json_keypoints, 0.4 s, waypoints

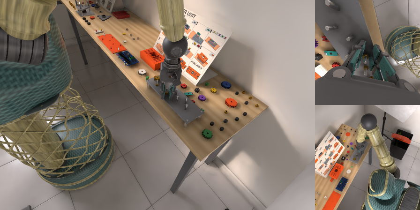R 488 -419 66, 0 0 -100, -80 60 0, 23. Base. Camera 128 -789 568, 42 50 -75, 81 -58 7
{"arm": {"points": [487.9, -419.1, 186.3, 504.7, -431.6, 66.2, 470.4, -405.8, 66.4]}, "base": [0.0, 0.0, 0.000]}

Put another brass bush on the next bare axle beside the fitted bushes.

{"arm": {"points": [504.3, -436.5, 236.4, 522.3, -447.5, 116.3, 486.1, -424.4, 116.4]}, "base": [0.1, 0.0, 0.000]}
